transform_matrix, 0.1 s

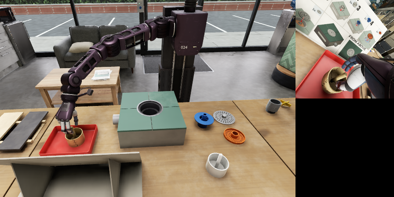R 512 -597 77, 0 0 -100, 97 -24 0, 36, tips 12 15 105, 20 64 105, 5 64 105, -9 34 55, -18 33 50. Base. Camera 1027 -313 567, -82 6 -57, 8 100 -1
matrix: 0.242 0.970 0.001 0.512 0.970 -0.242 -0.004 -0.597 -0.004 0.002 -1.000 0.077; gripper: 0.036; thumb: 0.012 0.015 0.105; index: 0.020 0.064 0.105; middle: 0.005 0.064 0.105; ring: -0.009 0.034 0.055; little: -0.018 0.033 0.050
base: 0.000 0.000 0.000

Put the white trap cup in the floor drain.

matrix: 0.241 0.971 0.001 0.513 0.971 -0.241 -0.004 -0.597 -0.004 0.002 -1.000 0.097; gripper: 0.038; thumb: 0.012 0.015 0.104; index: 0.020 0.065 0.105; middle: 0.005 0.065 0.105; ring: -0.009 0.034 0.056; little: -0.017 0.033 0.049
